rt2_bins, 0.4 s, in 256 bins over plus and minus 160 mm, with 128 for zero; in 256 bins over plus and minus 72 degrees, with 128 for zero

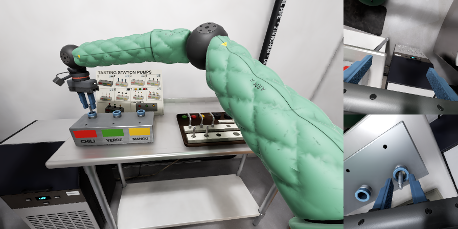R 755 314 1089, 0 0 -100, 31 95 0, 32. L 485 515 1200, 0 0 -100, 0 100 0, 110. Base. Head -6 27. Camera 151 -2 1343, 88 -10 -46, -10 -99 1

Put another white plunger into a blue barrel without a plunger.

0 128 128 142 128 128 128 180 128 128 128 128 128 128 0 128 128 128 128 128
